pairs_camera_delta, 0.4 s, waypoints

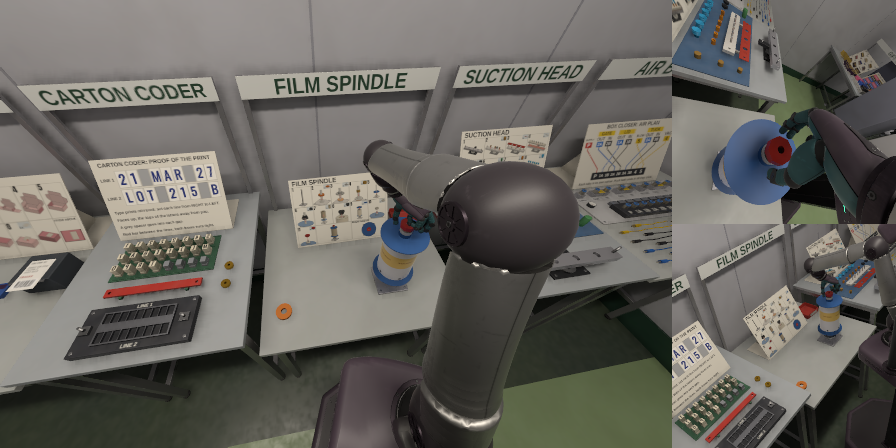R 214 0 657, 0 66 75, 94 24 -22, 58, tips 15 10 125, 24 83 126, 6 83 125, -10 40 66, -22 40 60. Base. Head 13 48. Camera 827, 0 -67 -74

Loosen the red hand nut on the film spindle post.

position x=-2 y=+1 z=+2 rotation rx=-0.5 ry=+27.7 rz=+31.3 grip=+1 thumb thumb_x=+0 thumb_y=+0 thumb_z=+0 index index_x=+0 index_y=+0 index_z=+0 middle middle_x=+0 middle_y=+0 middle_z=+0 ring ring_x=+0 ring_y=+0 ring_z=+0 little little_x=+0 little_y=+0 little_z=+0 | base forward=+0 left=+0 turn_left=+0.0 | head pan=-0.1 tilt=+0.0
